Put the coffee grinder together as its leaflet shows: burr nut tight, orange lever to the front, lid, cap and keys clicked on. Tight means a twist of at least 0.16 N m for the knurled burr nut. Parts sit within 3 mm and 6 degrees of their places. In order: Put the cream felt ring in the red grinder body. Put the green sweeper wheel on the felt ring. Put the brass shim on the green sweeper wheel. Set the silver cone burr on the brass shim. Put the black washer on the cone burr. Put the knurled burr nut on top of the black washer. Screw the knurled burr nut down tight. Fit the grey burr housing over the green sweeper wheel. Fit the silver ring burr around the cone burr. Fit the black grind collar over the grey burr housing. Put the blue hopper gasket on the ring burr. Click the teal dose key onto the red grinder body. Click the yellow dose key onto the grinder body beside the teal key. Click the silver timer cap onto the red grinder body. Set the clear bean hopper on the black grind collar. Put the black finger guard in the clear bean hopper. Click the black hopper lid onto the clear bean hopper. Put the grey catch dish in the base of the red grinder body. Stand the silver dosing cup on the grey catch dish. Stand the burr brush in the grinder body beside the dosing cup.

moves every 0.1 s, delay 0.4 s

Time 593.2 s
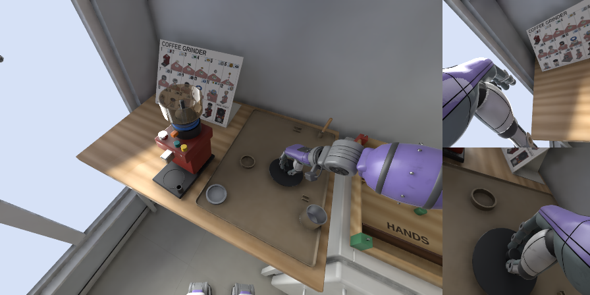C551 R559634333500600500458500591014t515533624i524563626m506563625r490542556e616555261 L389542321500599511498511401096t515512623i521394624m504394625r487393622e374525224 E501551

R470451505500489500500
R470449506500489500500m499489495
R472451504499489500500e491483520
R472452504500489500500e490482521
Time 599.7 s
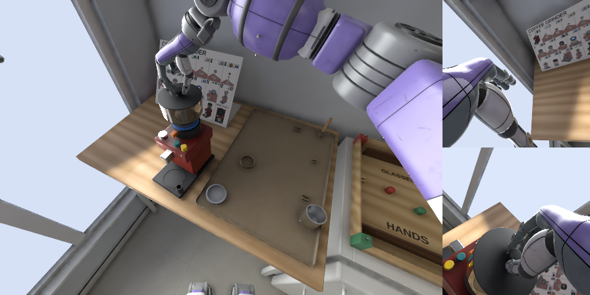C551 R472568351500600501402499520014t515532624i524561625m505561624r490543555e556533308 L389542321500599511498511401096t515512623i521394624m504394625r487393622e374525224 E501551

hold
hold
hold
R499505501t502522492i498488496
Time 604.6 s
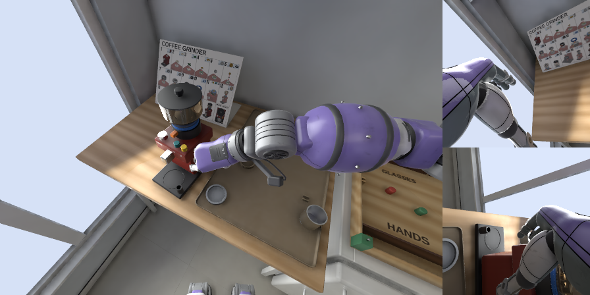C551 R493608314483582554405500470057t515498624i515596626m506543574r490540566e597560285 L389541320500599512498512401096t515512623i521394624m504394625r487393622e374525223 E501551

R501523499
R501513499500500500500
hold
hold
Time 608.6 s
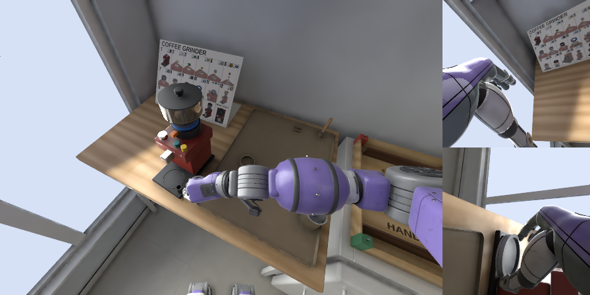C551 R479628312475574562407500463043t515508624i515588626m506544564r490542556e584578282 L389541320500599512498512401096t515512623i521394624m504394625r487393622e374525223 E501551

R495526528500502500500
R509527525
R512520516
R508510508
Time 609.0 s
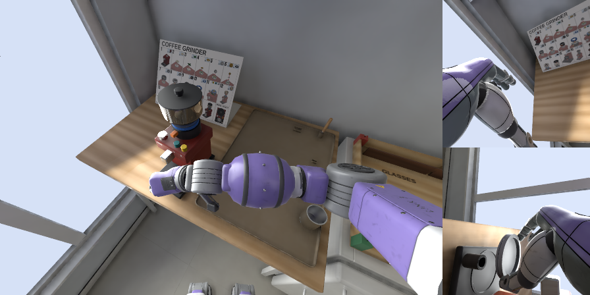C551 R455627316477574563406500466043t515508624i515588626m506544564r490542556e561584288 L389541320500599512498512401096t515512623i521394624m504394625r487393622e374525223 E501551

R504506503
hold
hold
hold
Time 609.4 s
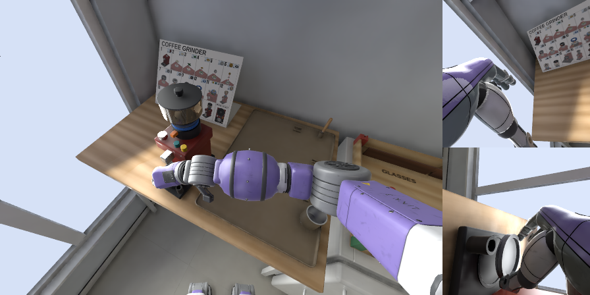C551 R455636326479575563405500468043t515508624i515588626m506544564r490542556e558583288 L389541320500599512498512401096t515512623i521394624m504394625r487393622e374525223 E501551

R500500500501500500500
R501500499503500501500
R501501499505500502500
R501502499506500502500
R500502499506500502500
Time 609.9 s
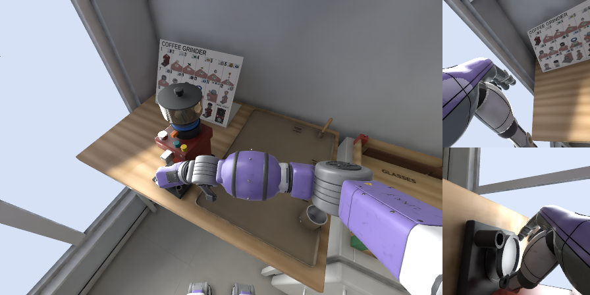C551 R456637326478574563405500468043t515508624i515588626m506544564r490542556e559583288 L389541320500599512498512401096t515512623i521394624m504394625r487393622e374525223 E501551

R500503499
R500506499
R502507502t500494500i500500499m500499511r500498510
R500500500500500500500
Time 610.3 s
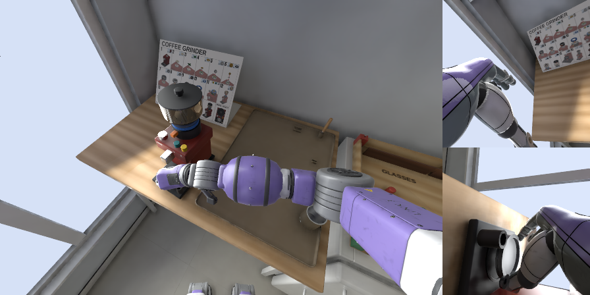C551 R456638326477569568405500468043t515508624i515588626m506544564r490542556e560587284 L389541320500599512498512401096t515512623i521394624m504394625r487393622e374525223 E501551

hold
R499497499
R500500500
hold
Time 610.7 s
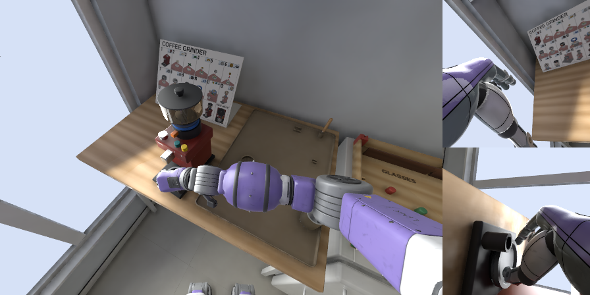C551 R456639326476568570405500468026t516520624i516578626m506544566r490541558e560588283 L389541320500599512498512401096t515512623i521394624m504394625r487393622e374525224 E501551

hold
R498500499499500500500
R496500498498500499500
R495501498497500499500
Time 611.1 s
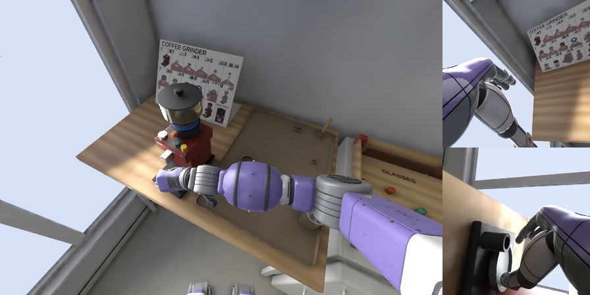C551 R456638326476568570405499468035t516512624i515582625m506543574r490540566e560588283 L389541320500599512498512401096t515512623i521394624m504394625r487393622e374525223 E501551

R494501498497500499500
R494501498496500498500
R495501498496500498500
R495501498497500499500
R495501498497500499500
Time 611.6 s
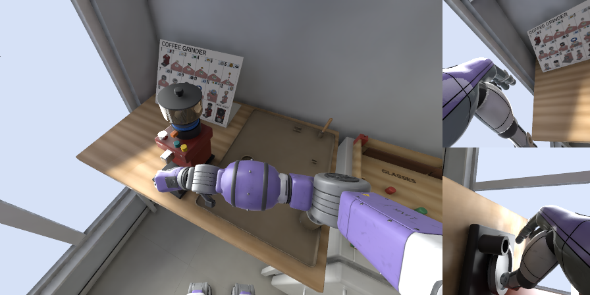C551 R455639325476569568405499468035t516512624i515582625m506543574r490540566e558588284 L389541320500599512498512401096t515512623i521394624m504394625r487393622e374525223 E501551

R495500498496500499500
R495500498496500499500
R494501497497500499500
R494501498497500498500
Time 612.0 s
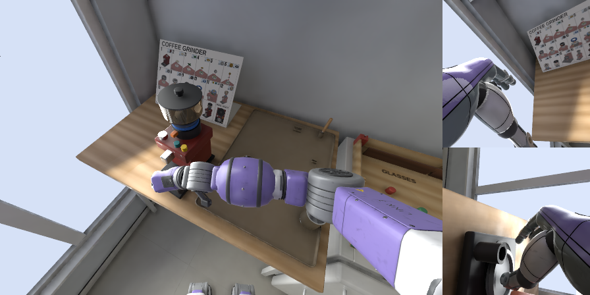C551 R452639324478574564405500468035t516512624i515582625m506543574r490540566e555586287 L389541320500599512498512401096t515512623i521394624m504394625r487393622e374525223 E501551

R495501498497500498500
R495501497
R495501496
R496501496t500500501
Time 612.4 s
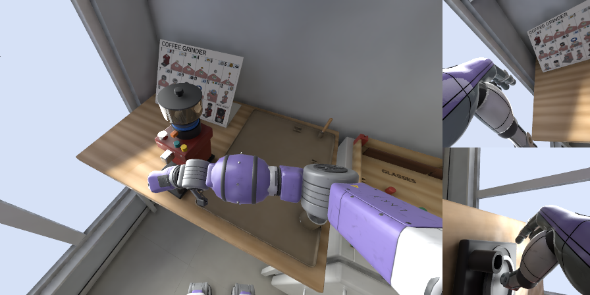C551 R450640323479577560405500468035t515512624i515582625m506543574r490540566e553585288 L389541320500599512498512401096t515512623i521394624m504394625r487393622e374525223 E501551

R497500497
R497500496
R496500496
R496500495
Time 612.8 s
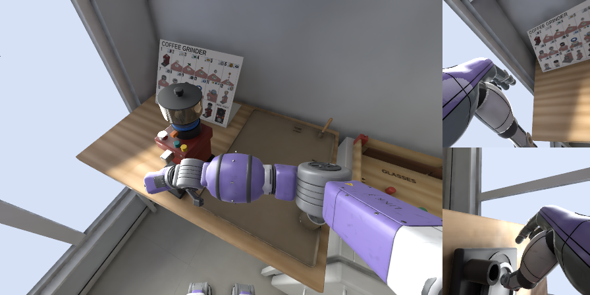C551 R448640322480579558405501468036t515511624i515582625m506543574r490540566e550584288 L389541320500599512498512401096t515512623i521394624m504394625r487393622e374525223 E501551

R496501495t501500500
R496501495
hold
hold
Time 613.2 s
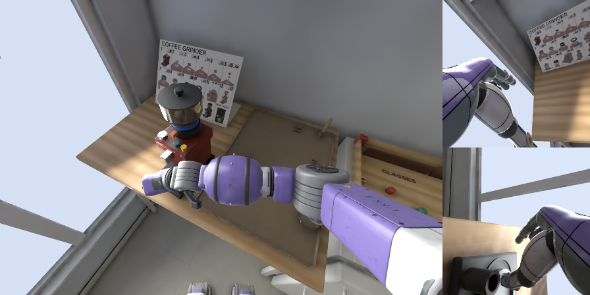C551 R447640320480579558405501468036t514511625i515582625m506543574r490540566e549585288 L389541320500599512498512401096t515512623i521394624m504394625r487393622e374525223 E501551

R500500499t502501499
hold
Rt503502499
Rt501501500
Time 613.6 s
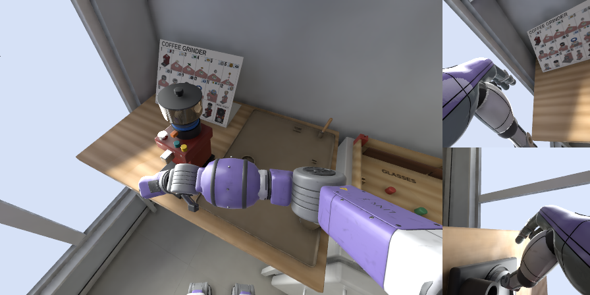C551 R445640318480579559405501468037t514510625i515582625m506543574r490540566e548586287 L389541320500599512498512401096t515512623i521394624m504394625r487393622e374525223 E501551

hold
R502499503t500500501
R504497505
R507492505t499500500
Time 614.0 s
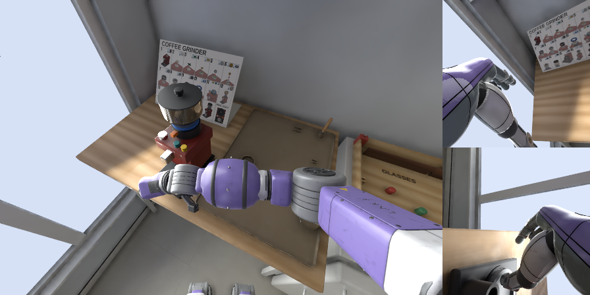C551 R445640318480579558405500468036t515511624i515582625m506543574r490540566e548586287 L389541320500599512498512401096t515512623i521394624m504394625r487393622e374525223 E501551

R509487504
R514483501
R520484498
R523486495
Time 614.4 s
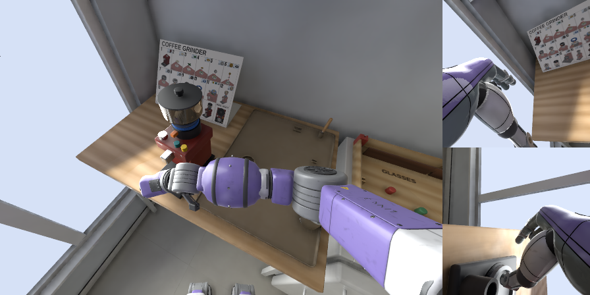C551 R446639319480579558405500468036t516512625i515582625m506543574r490540566e550585288 L389541320500599512498512401096t515512623i521394624m504394625r487393622e374525223 E501551

R523488494
R516492495
hold
hold
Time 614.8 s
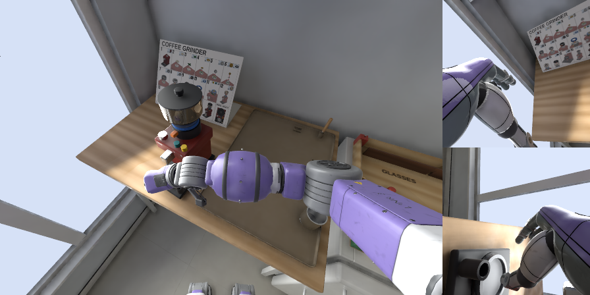C551 R453633319480579558405500468036t515512624i515582625m506543574r490540566e559583289 L389541320500599512498512401096t515512623i521394624m504394625r487393622e374525223 E501551

hold
R512498496501503501500t500499500i500501500
R526497492502506501500t500493500i500507500
R540497488504509501500t500491500i500509500
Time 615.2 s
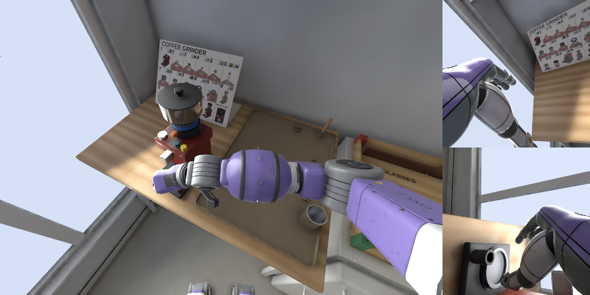C551 R459630318480579559405500468036t515512624i515582625m506543574r490540566e563582289 L389541320500599512498512401096t515512623i521394624m504394625r487393622e374525223 E501551

R549496487506512501500
R552496485507513501500t500496500
R553495484507513501500
R555495485507514501500
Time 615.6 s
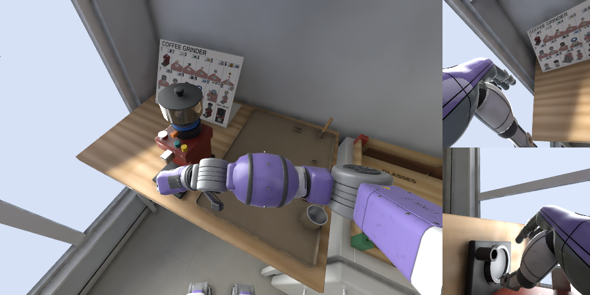C551 R464629316482578560404500472038t515510624i515584625m506543574r490540566e568584285 L389541320500599512498512401096t515512623i521394624m504394625r487393622e374525223 E501551

R555495487507514500500
R554495488507514499500e536491458
R554494488507514499500e534486459
R552495488507514499500e531483460
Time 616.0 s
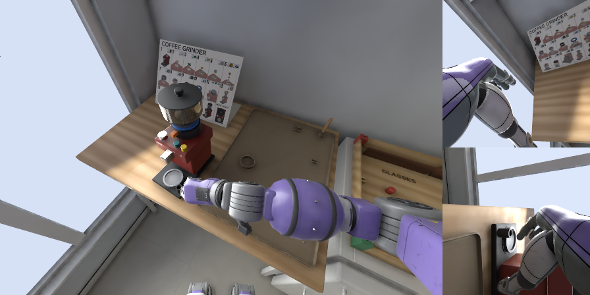C551 R489626309494571570400499492050t515502624i515591625m506543574r490540566e591589264 L389541320500599512498512401096t515512623i521394624m504394625r487393622e374525223 E501551

R553496487507514499500
R552495487507514498500
R551495487507514498500
R552495488507514497500
